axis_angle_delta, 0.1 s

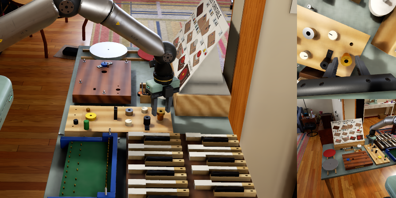R 675 73 821, 0 0 -100, 89 45 0, 44. Base. Camera 544 -1274 1673, 5 86 -51, 100 -3 5

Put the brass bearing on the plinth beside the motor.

position: 0.0 0.0 0.0; gripper: 0.4
base: 0.0 0.0 0.0
